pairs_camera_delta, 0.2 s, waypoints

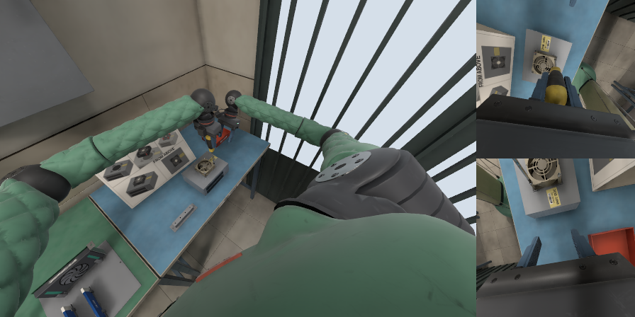R -72 -117 885, -25 84 48, -81 -45 37, 60. L -125 -70 724, 0 63 78, 84 42 -34, 29. Base. Head -38 50. Camera 772, 0 -64 -77

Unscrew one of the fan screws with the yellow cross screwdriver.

R: position x=+0 y=+0 z=+0 | L: position x=+0 y=+2 z=+3 rotation rx=-0.3 ry=-11.6 rz=-14.4 grip=-29 | base forward=+0 left=+0 turn_left=+0.0 | head pan=+0.5 tilt=+0.0
